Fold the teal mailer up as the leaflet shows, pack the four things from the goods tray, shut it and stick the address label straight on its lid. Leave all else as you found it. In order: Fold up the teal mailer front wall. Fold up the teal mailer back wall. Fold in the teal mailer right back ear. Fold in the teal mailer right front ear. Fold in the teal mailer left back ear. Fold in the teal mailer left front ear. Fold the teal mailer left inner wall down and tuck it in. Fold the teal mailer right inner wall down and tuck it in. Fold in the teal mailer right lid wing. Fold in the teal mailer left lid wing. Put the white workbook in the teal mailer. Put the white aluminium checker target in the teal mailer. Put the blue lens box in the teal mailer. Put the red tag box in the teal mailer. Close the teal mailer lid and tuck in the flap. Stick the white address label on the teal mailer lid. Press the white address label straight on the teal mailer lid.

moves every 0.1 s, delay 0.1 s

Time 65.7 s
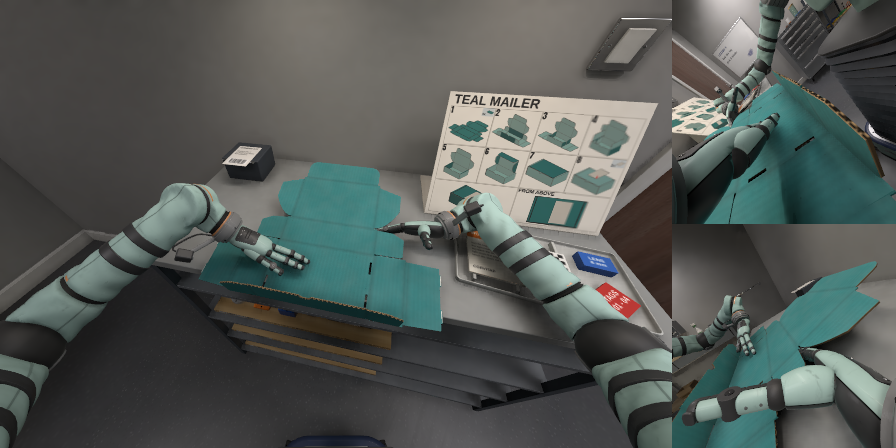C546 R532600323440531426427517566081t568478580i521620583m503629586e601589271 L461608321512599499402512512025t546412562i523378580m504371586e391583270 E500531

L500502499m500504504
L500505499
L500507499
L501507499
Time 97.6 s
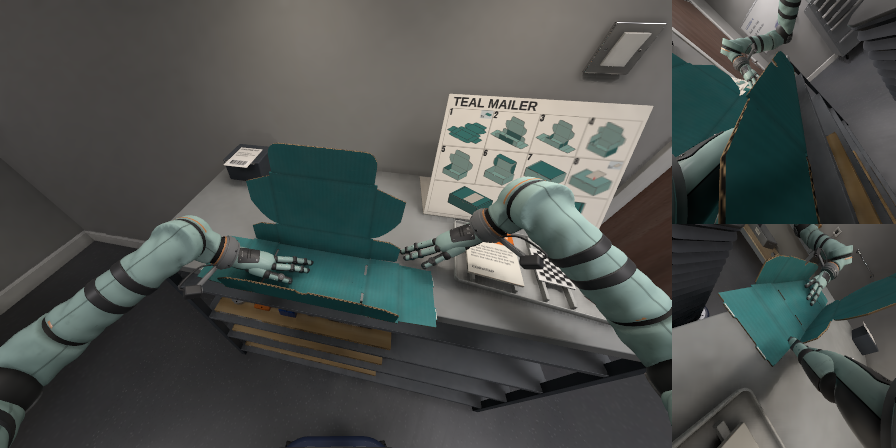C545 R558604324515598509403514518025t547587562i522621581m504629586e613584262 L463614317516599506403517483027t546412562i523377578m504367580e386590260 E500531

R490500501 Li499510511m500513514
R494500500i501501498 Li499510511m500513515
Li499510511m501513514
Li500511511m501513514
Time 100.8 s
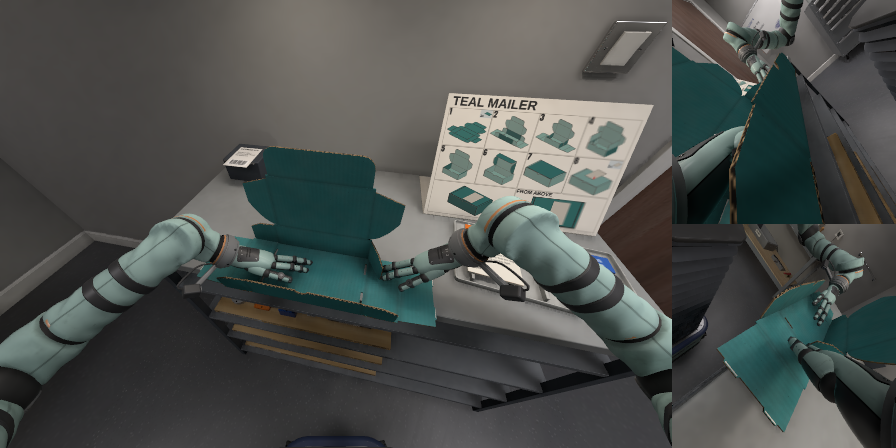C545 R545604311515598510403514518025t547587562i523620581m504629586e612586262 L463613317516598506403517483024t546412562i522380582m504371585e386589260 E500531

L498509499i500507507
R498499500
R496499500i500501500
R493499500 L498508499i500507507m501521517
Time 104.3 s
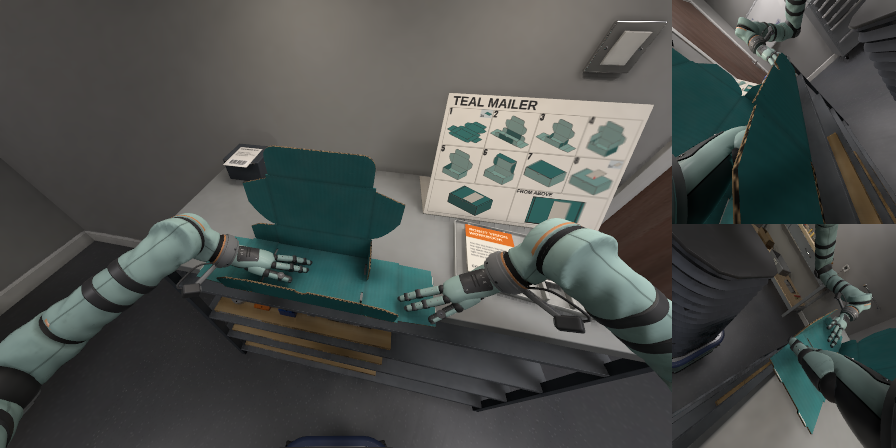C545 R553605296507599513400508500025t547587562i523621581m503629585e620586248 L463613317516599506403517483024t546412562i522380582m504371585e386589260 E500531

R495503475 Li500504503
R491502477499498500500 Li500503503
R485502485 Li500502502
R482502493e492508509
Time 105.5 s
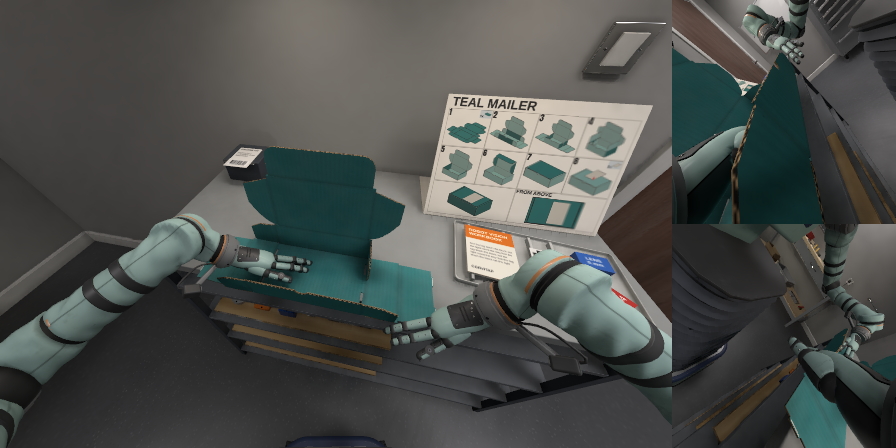C545 R544607286505599513400506494025t547587562i523621581m503629585e619591245 L463613317516599506403517483025t546412562i522380582m504370585e386589260 E500531

R497501506
R499500509
R501498511500499499500
R502496512500499498500
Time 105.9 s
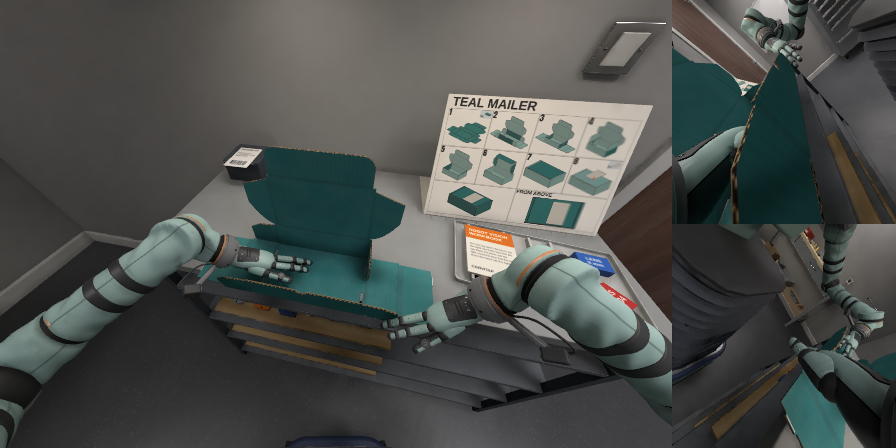C545 R543608289505599513400506494025t547587562i523621581m503629585e618591247 L463613317516599506403517483025t546412562i522380581m504370585e386589260 E500531

R503495513501500498500
R502496513501500498500 Lm502524519
R501496513500499497500
R500496514500499497500m499499501
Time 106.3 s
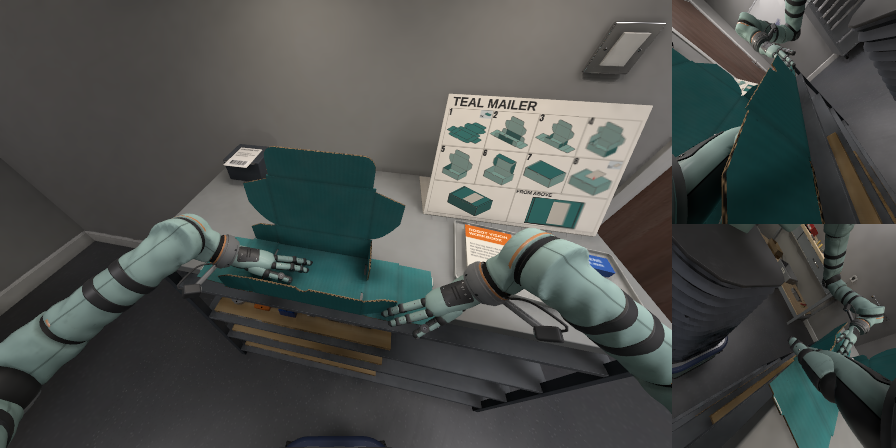C545 R544606294508599513401509493025t547587562i523621581m505629585e617589252 L463613317516599506403517483025t546412562i522380581m504370585e386589260 E500531

R498496514500499498500 Lm502524518
R496496513500499498500e492499515
R495496513500499498500 Lm501525518
R494497513500498498500m497500501
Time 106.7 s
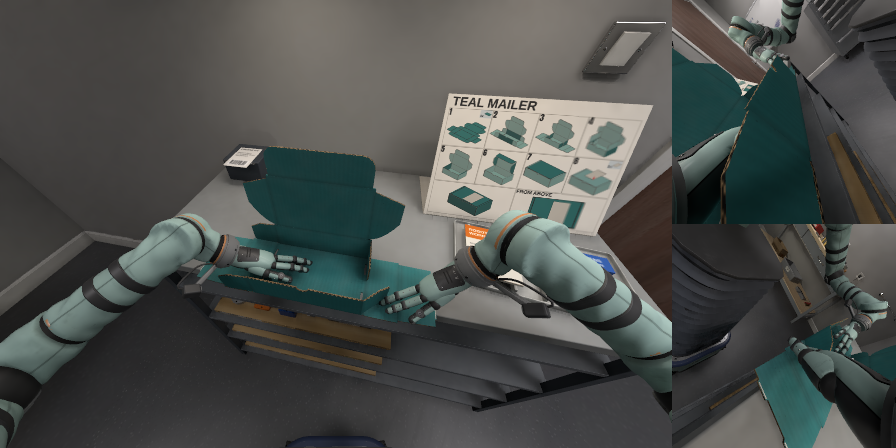C545 R543605300512598513401513490025t547587562i523621581m505629586e615586258 L463613317516599506403517483024t546412562i522380581m504371585e386589260 E500531

R492498511500497499500 Lm501525519
R491498510501496500500m497500500 Lm501524519
R490498510501496500500m497501498
R489498510500496500500m498501499
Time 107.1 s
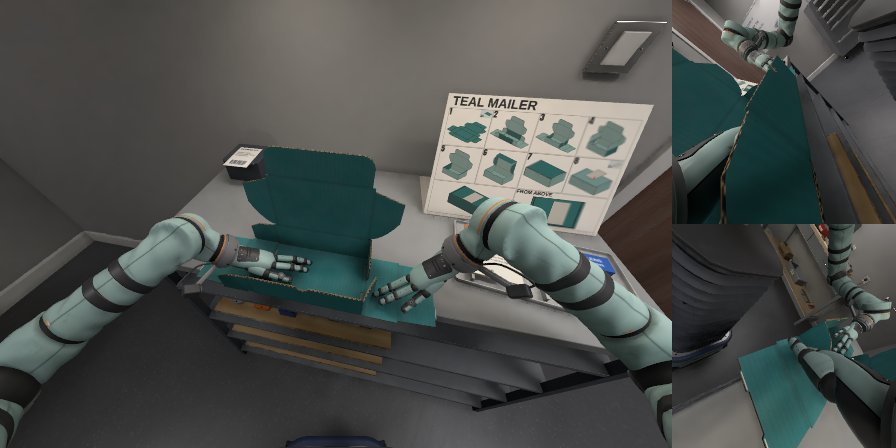C545 R540604305512598514402514485024t547587562i523621581m504628588e611585264 L463613317516599506403517483024t546412562i522380581m504371585e386589260 E500531

R489498509500496500500 Lm502526520
R489499509500496500500
R488499508500495500500m499502497
R488499506501495500500
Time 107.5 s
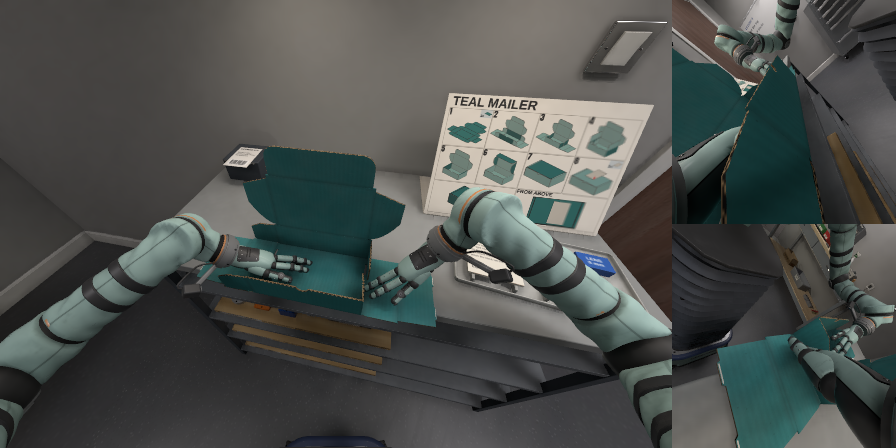C545 R535604309511598514404514478025t547587562i523621581m503628587e606585270 L463613317516599506403517483024t546412562i522380581m504371585e386589260 E500531

R488499505501496501500m499502497 Lm501527520
R488498504500496501500m499502496 Lm501527521
R489499503500496500500e488503508 Li501502503
R491499502m500503495
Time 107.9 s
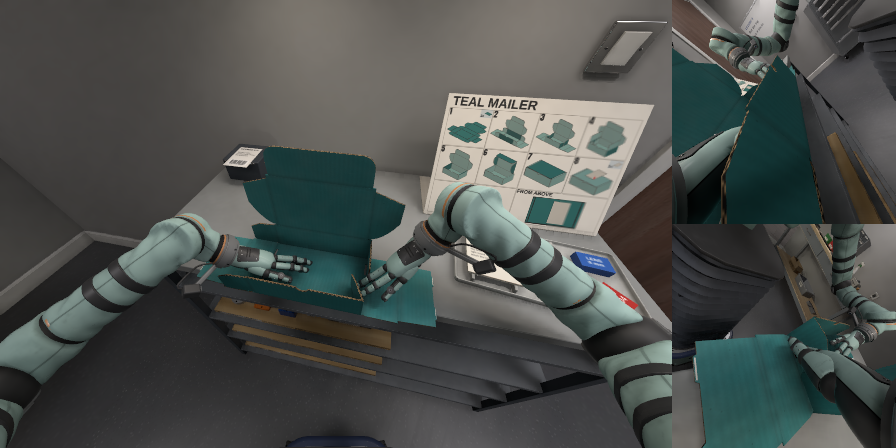C545 R530604311510598515405514471024t547587562i523621581m503627588e601585274 L463613317516599506403517483024t546412562i522380581m504371585e386589260 E500531

R493499501500499500500m500503495
R497499500500499500500m500503494 Li500501501
Rm500503494 Li500501502
Rm500504492
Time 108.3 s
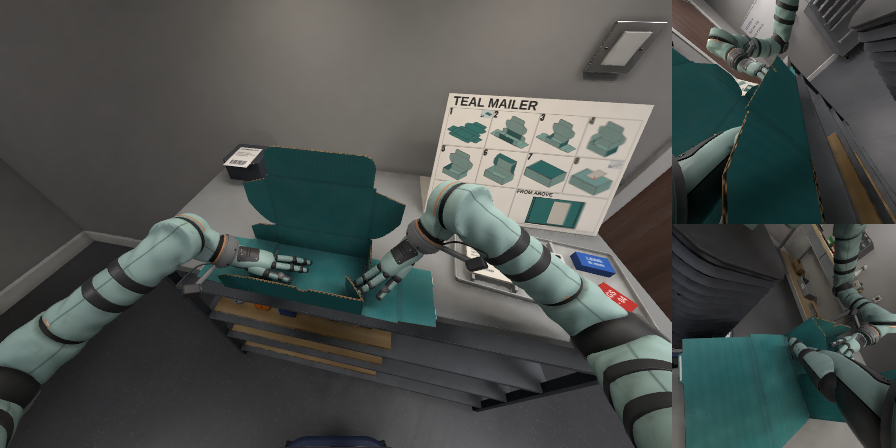C545 R528604312510598516406514469024t547587562i523621581m503627588e599586276 L463613317516599506403517483024t546412562i523379582m504371585e386589260 E500531

Rm501505491
Rm501504491 Li500502502
Rm501505490 Li500501501
R499499500m501502496
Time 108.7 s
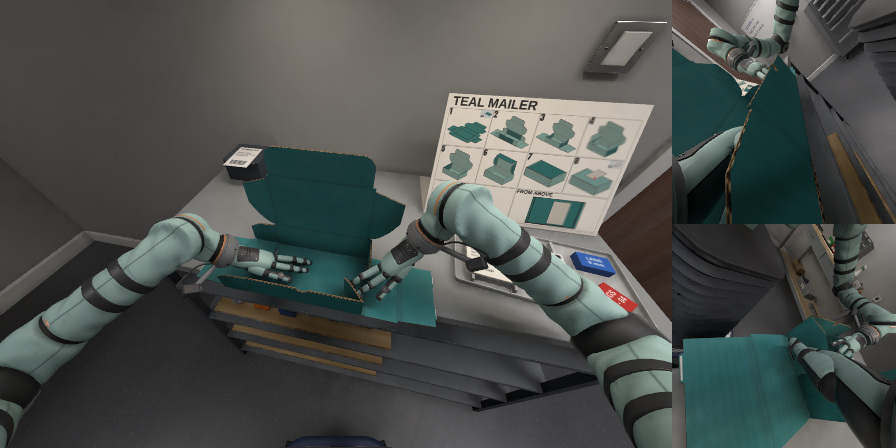C545 R528604312510598516406514469026t547587562i523621581m503630581e599586276 L463613317516599506403517483024t546412562i523380583m504371586e386589260 E500531

Rm501501499
Rm501500501
Rm500500502 Li500500499
R504499499500501500500m500500502 L498504499
R511500498500503500500m500500502 L498498499
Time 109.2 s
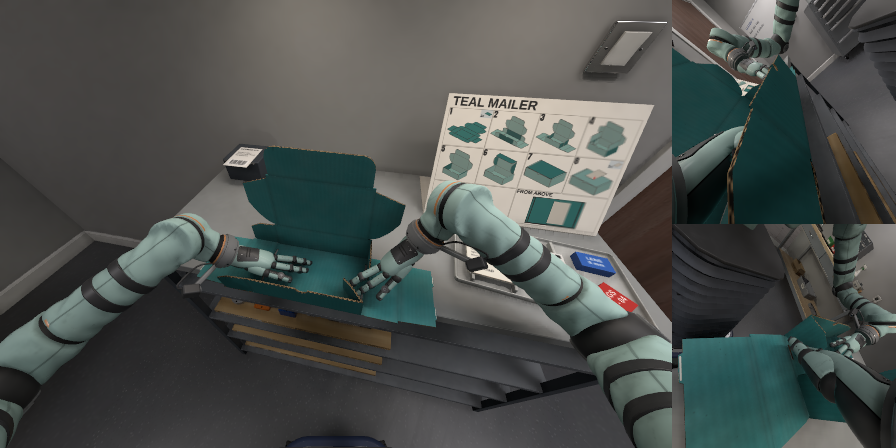C545 R528604312510598516406514469026t547587562i523621581m504631580e599586276 L463613317516599506403517483024t546412562i522380583m504371586e386589260 E500531

R517500494500506500500m501499502 L498490499
R520498490500508500500m501499502 L498484499499501506500i500498497m501526517
R519497487500508499500m500499502 L493485504500504507500m501521513
R517496486499509498500m500498503e515496486 L485491510500506508500m500513507
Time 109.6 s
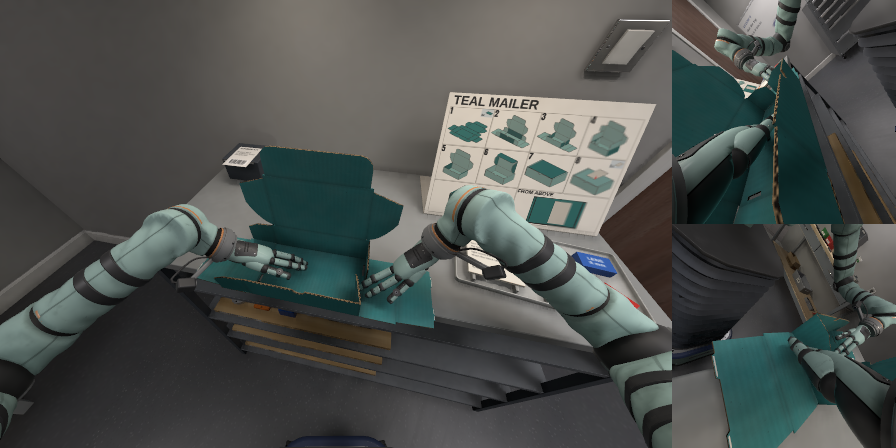C545 R535604309510598515404514477026t547587562i523621581m504631582e605585270 L462607316513599505402513484016t546412562i522382585m505386599e385585262 E500531

R513489488497510496500 L480496514500506507500m500505503
R508480492497509495500 L479498515500506506500m499503501
R504475496497508495500 L478498515501506506500m498499499
R502474497497507496500 L478497515502506506500m498497498
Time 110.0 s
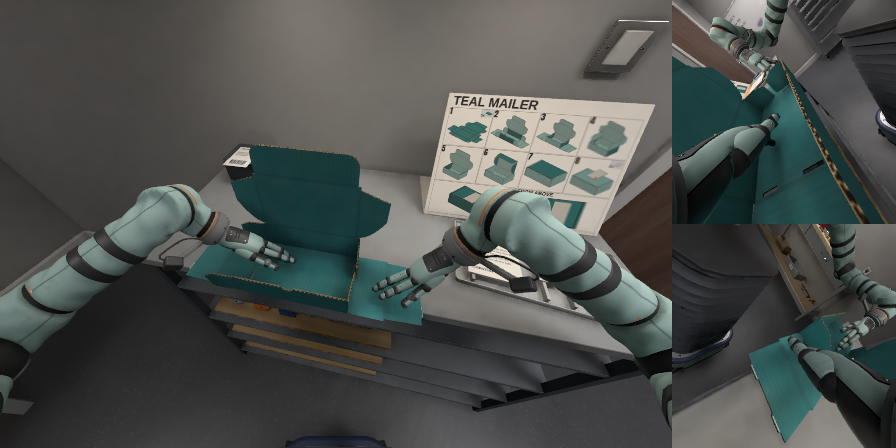C545 R541599304517598511402518491025t547587562i523621581m504629585e612579267 L455605322505600505400505493013t546412562i522382584m506392603e385579266 E500531

R500474498497508495500 L479497514502507506500m498496497
R498474499496510494500e496473515 L480496514503507506500m498495497
R493475499496510495500 L479495514504507505500m499494496
R488476499497509495500 L479495513503507505500m500491494
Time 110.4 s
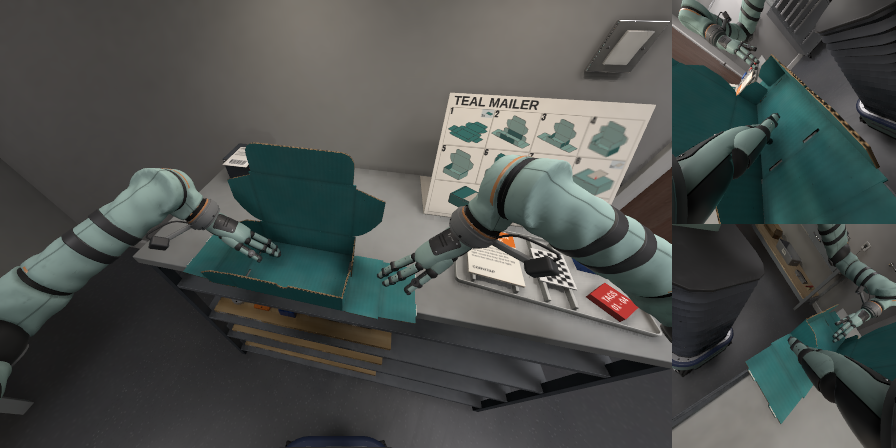C545 R542588304526596503404526503025t547587562i523621581m504629585e612566272 L445604329497600508400497504015t546412562i522382584m503388600e385575269 E500531

R484479500497509494500 L480496513503507505500m501491493
R481483501497510494500 L480497513504508505500m501491492
R478490501498509496500 L480497512503506504500m500493493
R476498502499506497500 L479498510502503503500m500494494
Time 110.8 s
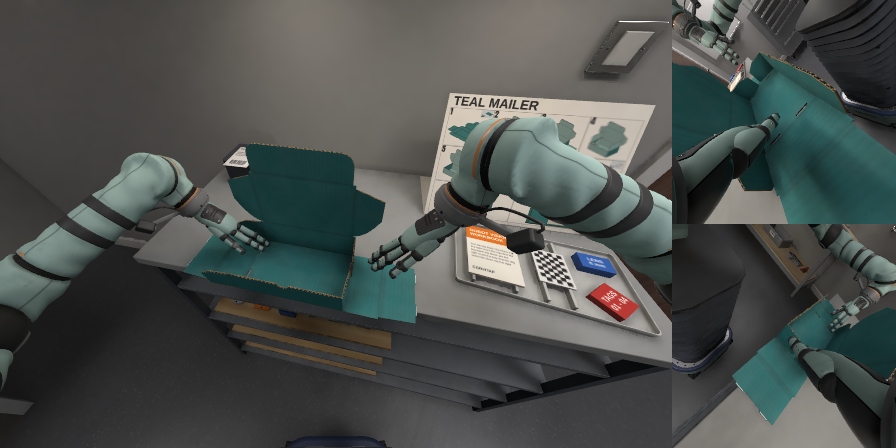C545 R535579304535594494408535515025t547587562i523621581m504629585e606554281 L436603335492599514402490516020t546412562i522382584m504377592e386571272 E500531

R477505503500504498500 L478499510501502502500
R477508504500503499500 L477500511
R479511505500503500500e479513512 L483501514
R480514506500503500500 L491500519m500500499
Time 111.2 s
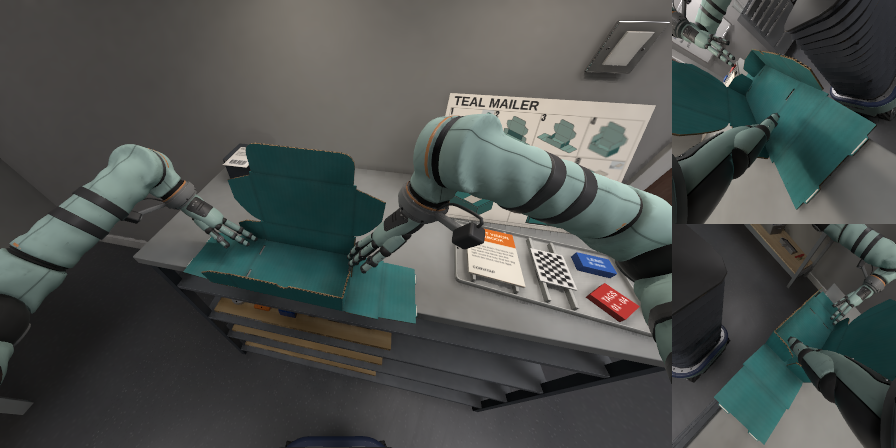C545 R525581305538592490411539522025t547587562i523621581m504629585e596552288 L426603341490598515403487519023t546412562i522381584m504371586e387570273 E500531

R483517505500502500500 L499500522
R486519503 L505500523m499500500
R490520502 L511500515
R495519501 L518500504m500501501
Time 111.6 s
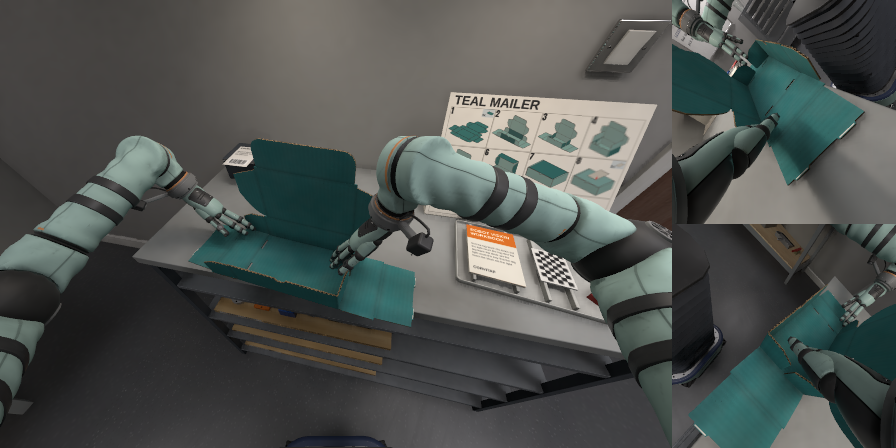C546 R517589307538592488412540524025t547587562i523621581m504629585e589558291 L424604350490598515403487519024t546412562i522381584m504371585e395568280 E500531

R497516500501500500500 L519500498
R498513500 L515500496
R499507500 L509500497
hold
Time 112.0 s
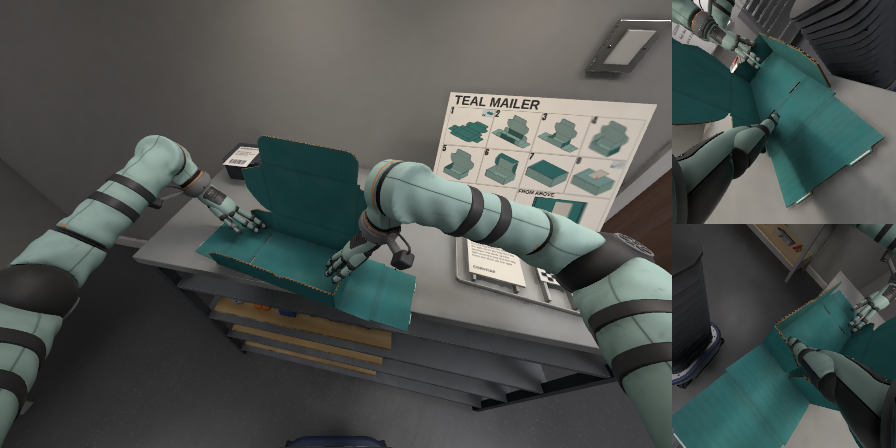C545 R515596308539592488412540524025t547587562i523621581m504629585e587563291 L431604351490598515403487519023t546412562i522381584m504372586e397569282 E500531

L501498499
hold
hold
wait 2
R502499498 L501498499
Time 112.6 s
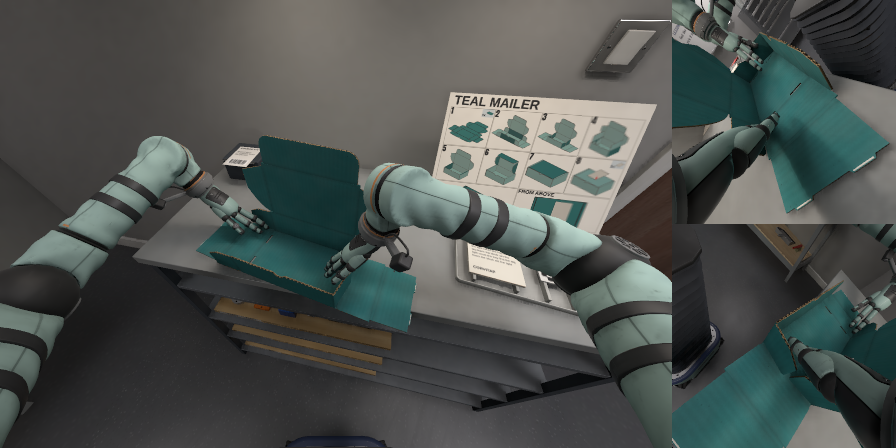C545 R515597308538592488412540524025t547587562i523621581m504629585e587564291 L432604351490598515403487519023t546412562i522381584m504372586e397569282 E500531

hold
R501498499
hold
hold
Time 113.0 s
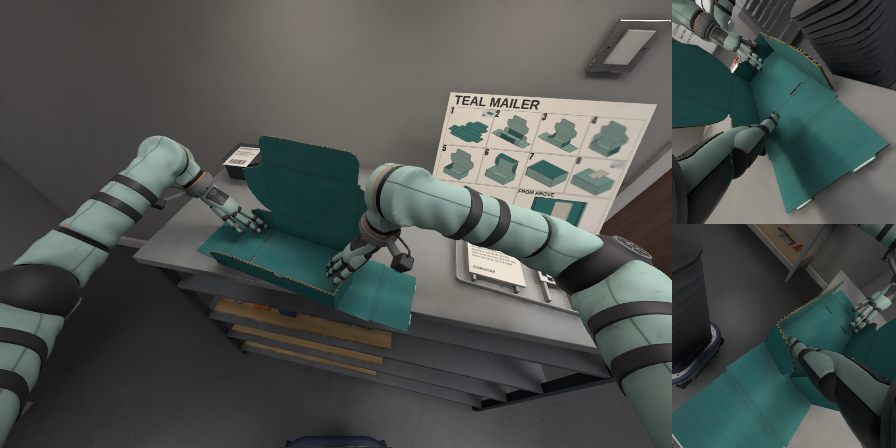C545 R515597308538592488412540524025t547587562i523621581m504629585e587564291 L432604351490598515403487519023t546412562i522381584m504372586e397569282 E500531

R500500499
R500504499
R501508499
R501509499
R501510498
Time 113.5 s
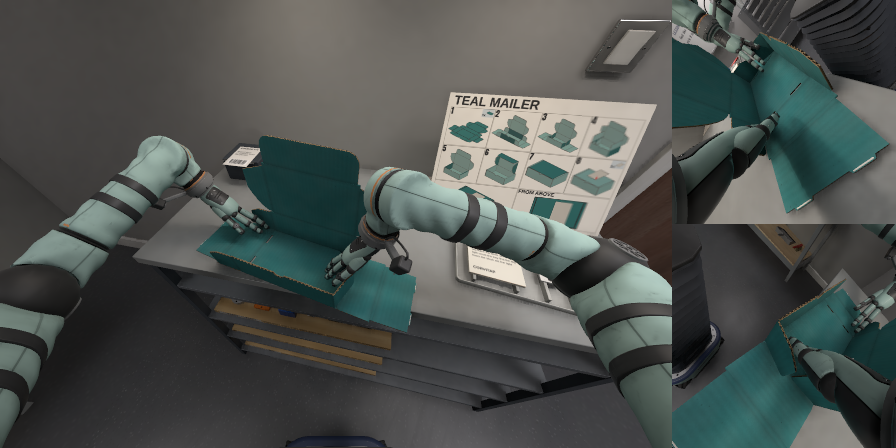C545 R515599308539592488412540525025t547587562i523621581m504629585e587565290 L432604351490598515403487519023t546412562i522381584m504372586e398569282 E500531

R501510498t499500501m499500501
R500509499m500500501
R499506500
R499504501t501500500m501495506
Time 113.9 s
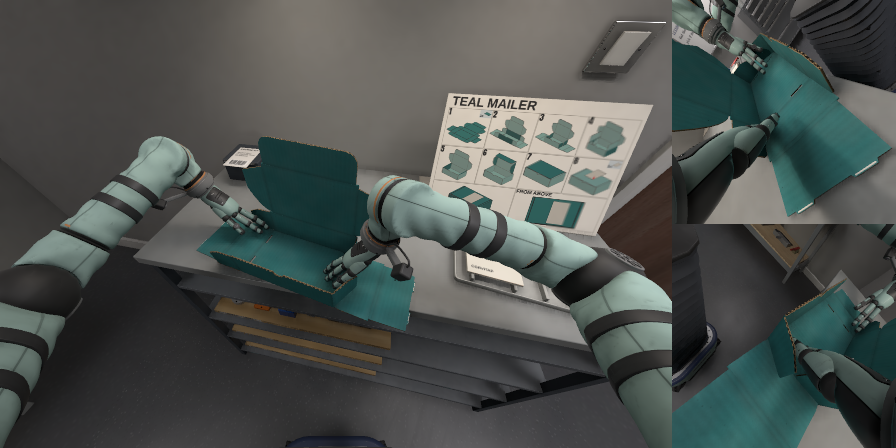C545 R515602309535593490411537525027t547587563i523621581m503633581e588569290 L432604352490598516403487519023t546412562i522381584m504372586e397569283 E500531

Rm500494508
R500504499t499500500m500493508
Rm499493508
Rt500500499m499492509
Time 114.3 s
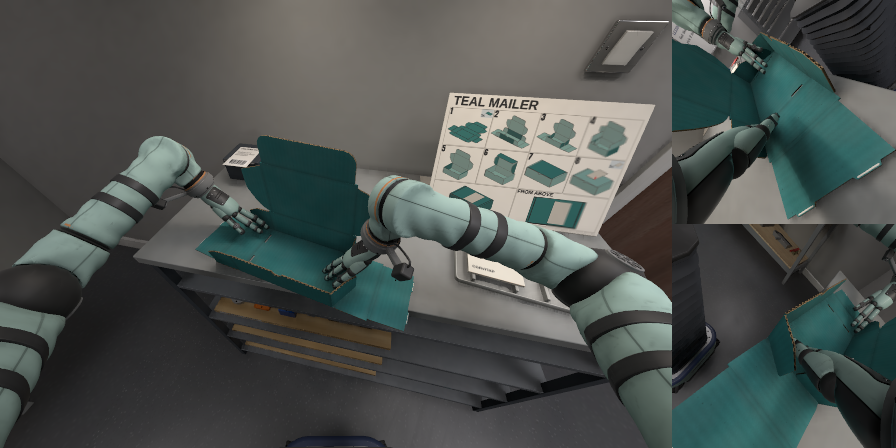C545 R515602309535593490410536525027t547587563i523621581m504633581e588569289 L432604352490598515403487519023t546412562i522381584m504372586e398569283 E500531

Rt501500500m499493508
Rt500501500
R501503499t501500500m500493508 L501498499500501500500
R501499499m500493509 L503497497500504500500
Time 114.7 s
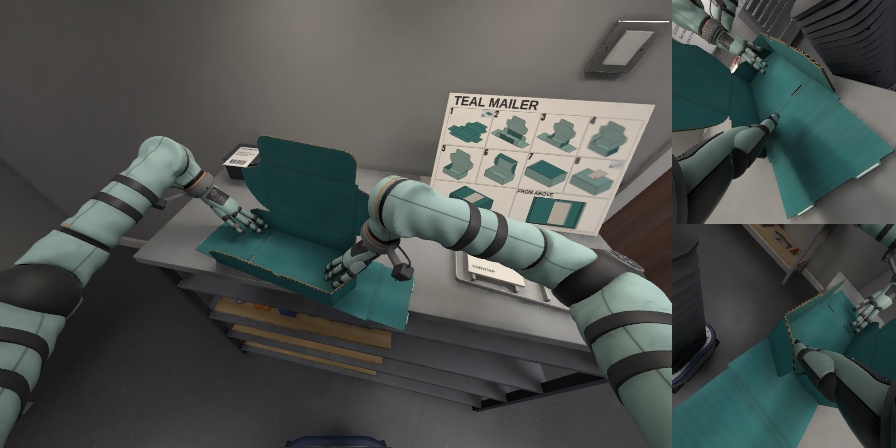C545 R515602309535593490410536525027t546587562i523621581m504632582e588569289 L432604352490598515403487519023t546412562i522381584m504372586e398569283 E500531

R501494499m500492509 L506496495500507500500
R501489499m500491510 L509495492501510501500
R500487499499500498500 L513495489501512501500
R495493501500500501500m500497503 L515496487500511501500
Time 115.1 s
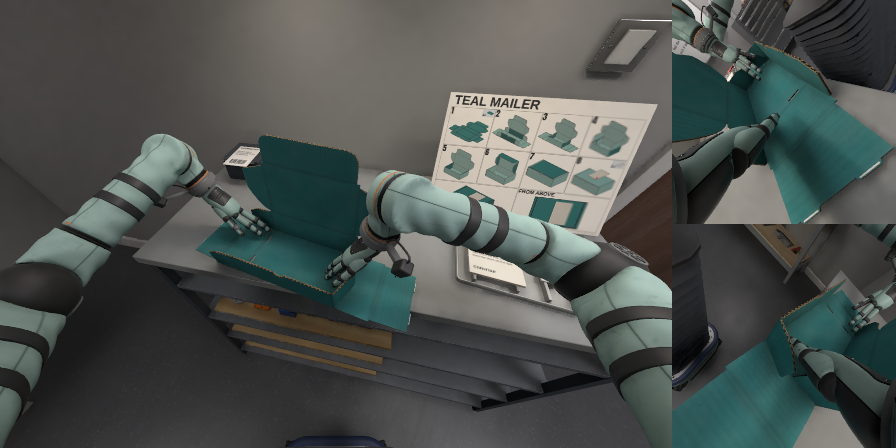C546 R515599308537592489411538525024t547587562i523621581m504626589e588566290 L434603349491598517405486529023t546412562i522381584m504372586e398569282 E500531

R490500503501500504500m500504496 L516497486500509501500
R487503504501500504500m500505494 L516498486500509501500
R485504503501500504500m500505495 L514498485500509501500
R485503502501500504500 L511498483500509501500
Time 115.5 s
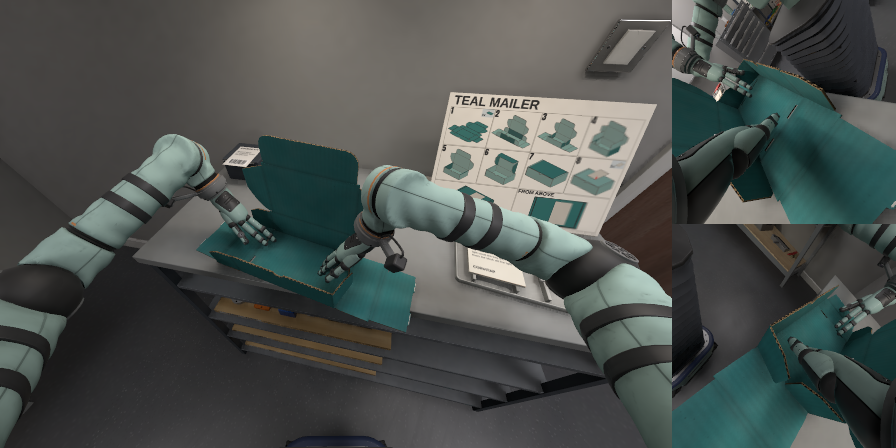C545 R510599310533594490410535525024t547587562i523621581m504626588e585567291 L441603344492598519411484543023t546412562i522381584m504372586e398569282 E500531

R485502499501500503500 L508498482500507501500
R486501497 L506498483500504500500
R488500495e489506502 L503499484
R491499494m500500499 L502499487
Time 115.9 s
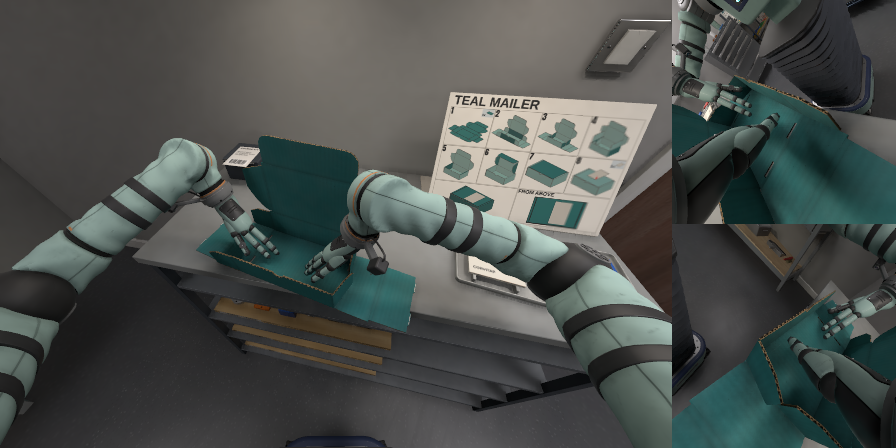C545 R504600310530595490408531525025t547587562i523621581m504629586e580569292 L445602337492598521416483552023t546412562i522381584m504372586e396570280 E500531

R494499496 L501499491
Rm500500499 L501499495
hold
hold
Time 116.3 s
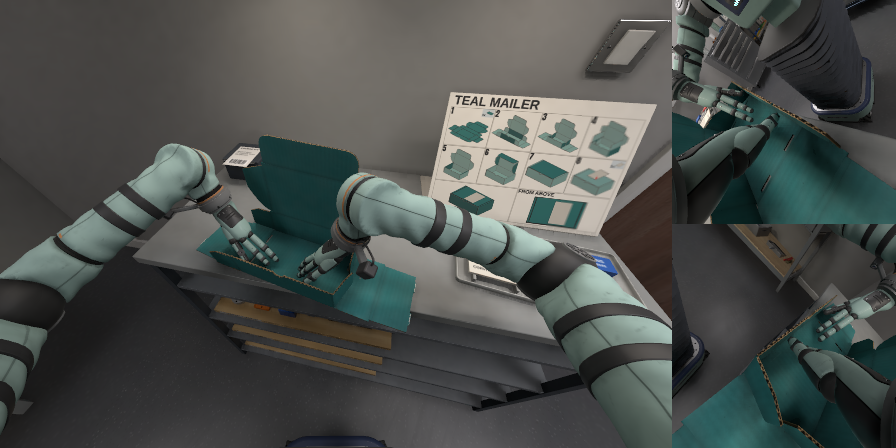C545 R501600309529595491408531525025t547587562i523621581m504629585e578570293 L445603333493598520416483552023t546412562i522381584m504372586e394571278 E500531

R501498497501499501500m500500501 L500498496500499500500
R502498496501498500500 L500498493500498500500
R502499496500497500500 L500498490500497500500e497505496
R502499496500497500500 L499498489500496500500
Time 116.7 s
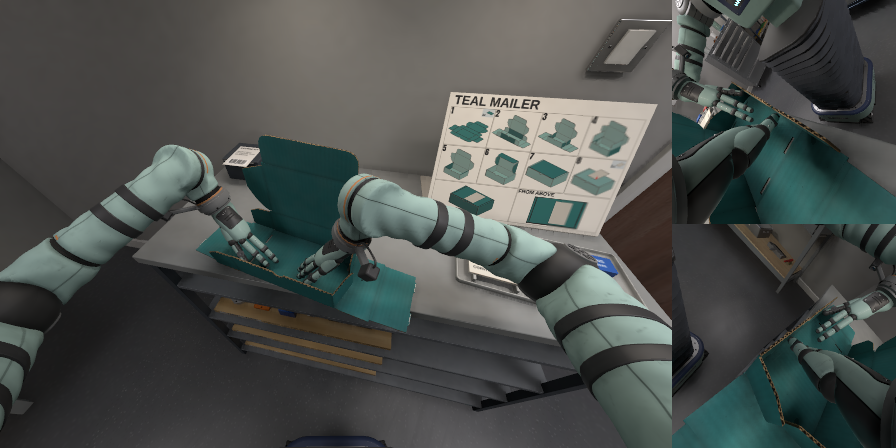C546 R501600308529595492408530524025t547587562i523621581m504629585e578570292 L445602332492598520416483551023t546412562i522381584m504372586e392571277 E500531

R502499496500497500500 L499499489500496500500
R502498496500496500500 L500498488500496500500
R503498495500496500500 L500499488499496500500
R503498495500496500500 L500499489499496500500
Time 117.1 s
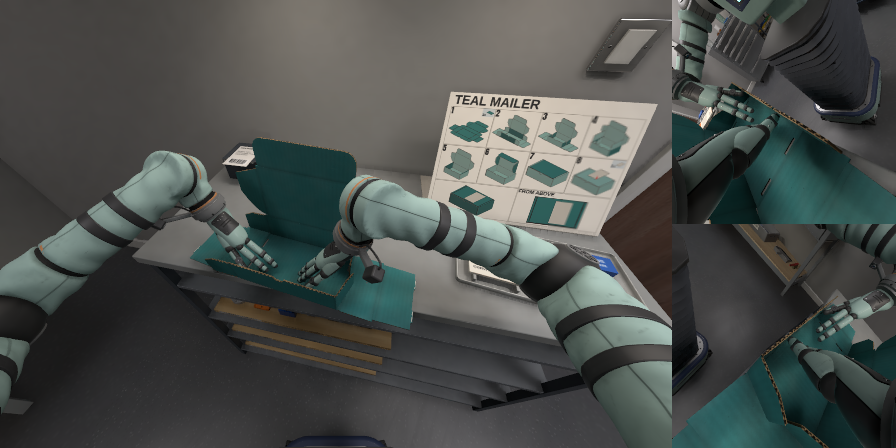C546 R502600307530595493407530519025t547587562i523621581m504629586e579570292 L445602327491598520413483546023t546412562i522381584m504372586e389572274 E500531

R503499497500496500500 L500499488500496500500
R504499498500496500500 L501498488500496500500
R504498497500496500500 L501498489500496500500
R503499497500496500500 L501498491500497500500
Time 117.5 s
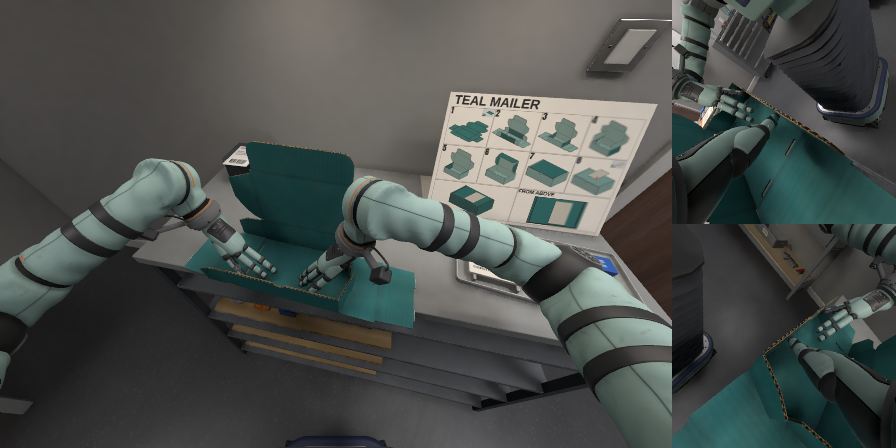C546 R503600306530595495406530513025t547587562i523621581m504629586e580571292 L445602322490598519410483540023t546412562i522381584m504372586e386572270 E500531

R503499498500497500500 L501499492500497500500
R502499498500498500500 L501499494
R501499498500498500500 L501498496
hold
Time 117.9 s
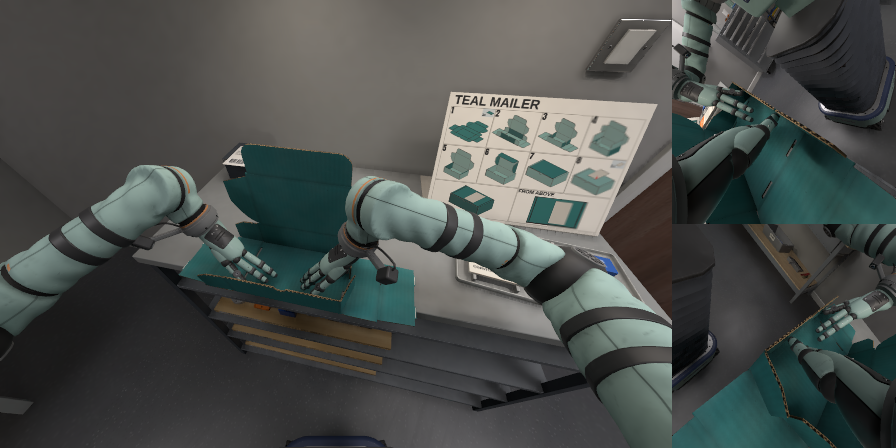C546 R504600306530595497405530509025t547587562i523621581m504629586e581571291 L445602319489598519408483536023t546412562i522381584m504372586e384572268 E500531

hold
R497494503499506498500
R494491506499511495500
R496493510499512493500
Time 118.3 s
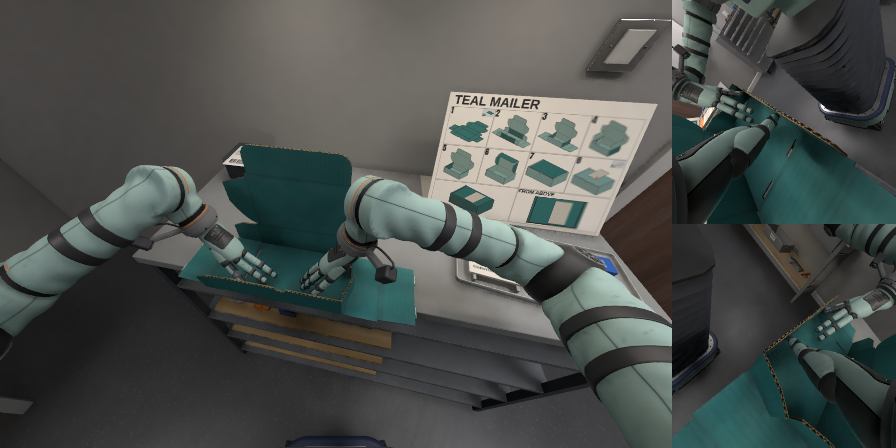C546 R503600306531595495406532511025t547587562i523621581m504629586e579569292 L445602319489598518408483536023t546412562i522381584m504372586e384572268 E500531

R499497511499511493500
R500498507500507496500
hold
hold
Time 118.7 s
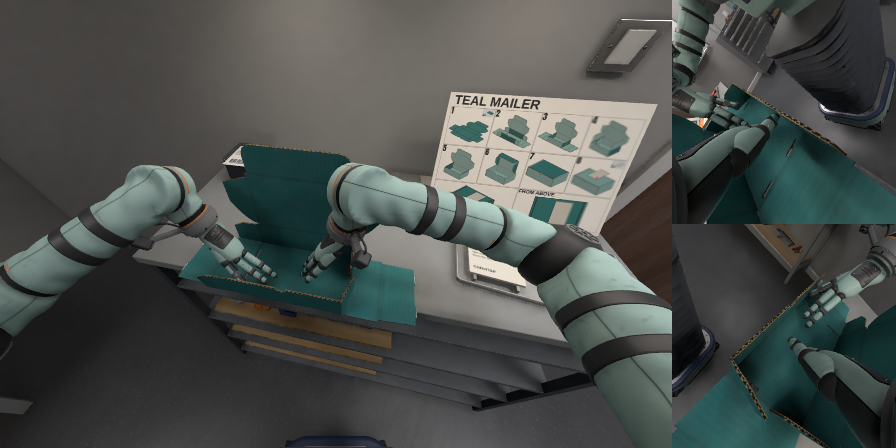C546 R502598310539591488412541524025t547587562i523621581m504629586e576563295 L445602319489598518408483536023t546412562i522381584m504372586e384572268 E500531

hold
R501500499
R501504499
R501507499
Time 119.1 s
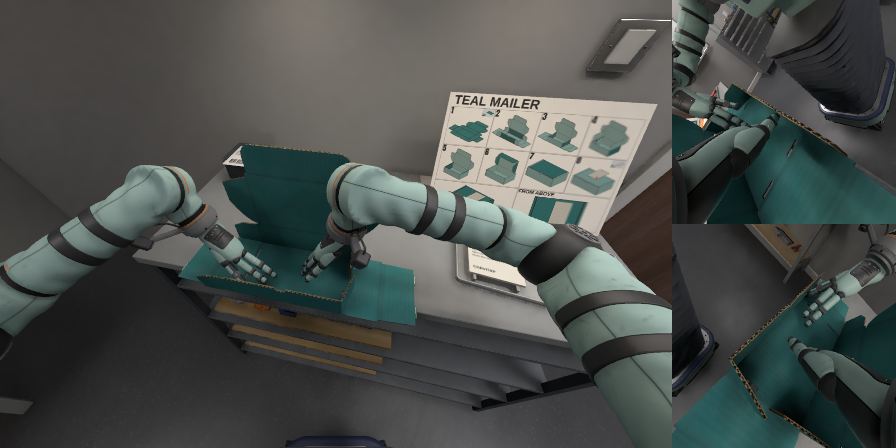C546 R502598310539591488412540525025t547587562i523621581m504629586e575563295 L445602319489598518408483536023t546412562i522381584m504372586e384572268 E500531

R501509499m500501499
R501510499m500501499
R500507500499500499500
R500504500
